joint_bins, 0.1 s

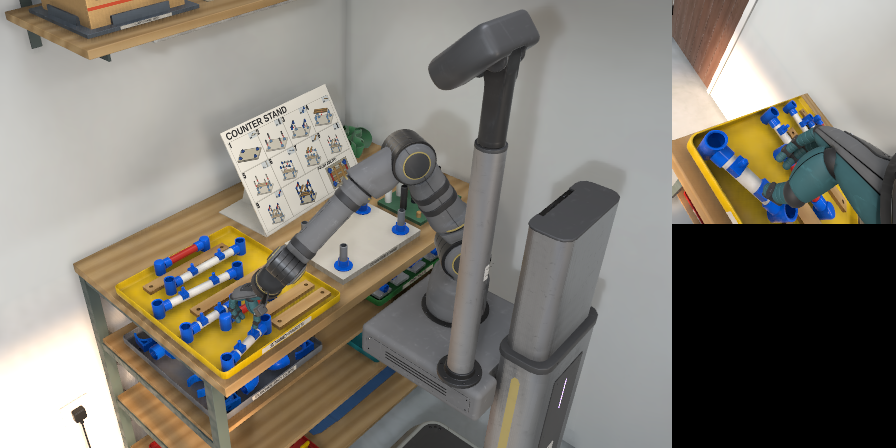R joints -47 22 15 112 -62 38 97, 352 357 80, 0 -1 -100, 98 18 0, 29, tips 12 19 105, 18 60 105, 3 60 106. Torso joints 505. Base. Camera -548 1044 1097, 56 -60 -57, -73 -68 0

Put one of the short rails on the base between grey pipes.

128 128 128 128 128 128 128 91 128 128 128 128 128 128 128 128 128 128 128 128 128
